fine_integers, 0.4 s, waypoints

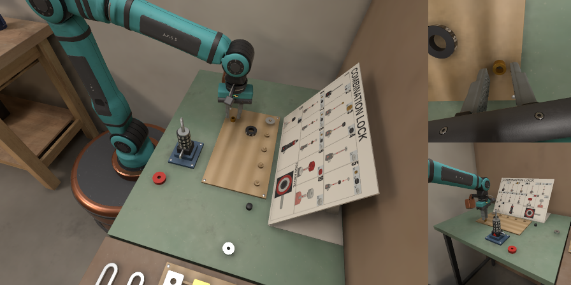R 514 -143 39, 0 0 -100, -99 14 0, 29. Camera 406 -769 655, 4 63 -78, 100 -6 0
51428,-14311,3857,20647,-23673,-49,2901

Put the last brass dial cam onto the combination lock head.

51478,-14261,2347,20670,-23634,-66,2901
